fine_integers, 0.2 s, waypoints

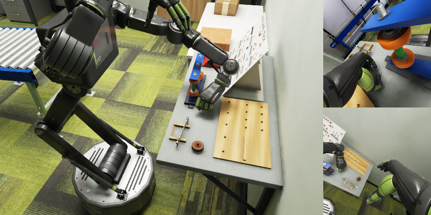R 405 -136 1281, 0 0 -100, 100 0 0, 96, tips 15 -12 123, 21 106 124, 4 106 125, -13 107 122, -28 104 102. L 520 67 811, -10 -2 -99, 57 82 -7, 11, tips 17 -29 107, 17 -66 108, 7 -43 74, -10 -40 66, -21 -39 60. Base. Camera 595 -816 1599, -22 71 -67, 96 27 -3
40509,-13580,128143,-22208,-22185,9,9600,1496,-1197,12309,2111,10565,12424,396,10618,12530,-1254,10668,12163,-2815,10435,10223,51986,6700,81109,-9257,-29075,737,1096,1738,-2868,10673,1748,-6599,10770,661,-4331,7404,-989,-4043,6567,-2100,-3933,5968,0,0,0

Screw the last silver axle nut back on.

40532,-13581,128129,-22214,-22190,24,9600,1493,-1193,12310,2112,10562,12425,393,10616,12531,-1256,10666,12164,-2816,10434,10224,52100,6738,80179,-8965,-29163,754,1049,1714,-2815,10658,1739,-6517,10703,661,-4333,7415,-993,-4046,6554,-2138,-3930,5903,-3,-4,1
